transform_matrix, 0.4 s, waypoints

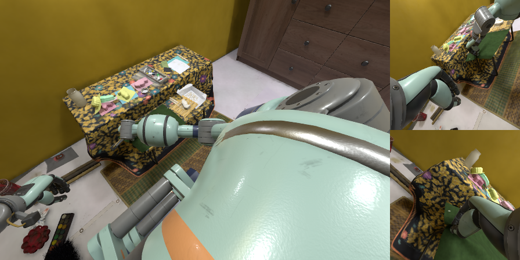R 599 -99 25, 1 -10 -99, 100 0 1, 0, tips 14 41 124, 17 55 123, 3 49 126, -13 48 122. L 462 181 163, 0 0 -100, -87 50 1, 5, tips 15 -37 124, 21 -57 125, 4 -58 126, -12 -58 122. Camera 94 -47 677, 39 -41 -82, -71 -71 1
right matrix: -0.002 1.000 0.008 0.599 0.995 0.003 -0.102 -0.099 -0.102 0.008 -0.995 0.025; gripper: 0.000; thumb: 0.014 0.041 0.124; index: 0.017 0.055 0.123; middle: 0.003 0.049 0.126; ring: -0.013 0.048 0.122
left matrix: -0.496 -0.869 -0.004 0.462 -0.869 0.496 0.004 0.181 -0.002 0.005 -1.000 0.163; gripper: 0.005; thumb: 0.015 -0.037 0.124; index: 0.021 -0.057 0.125; middle: 0.004 -0.058 0.126; ring: -0.012 -0.058 0.122

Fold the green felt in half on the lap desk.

right matrix: 0.007 1.000 0.008 0.563 0.995 -0.007 -0.101 -0.049 -0.101 0.009 -0.995 0.028; thumb: 0.021 0.079 0.101; index: 0.020 0.037 0.115; middle: 0.005 0.035 0.118
left matrix: -0.494 -0.870 -0.005 0.462 -0.870 0.494 0.005 0.180 -0.002 0.007 -1.000 0.163; gripper: 0.006; middle: 0.004 -0.057 0.126
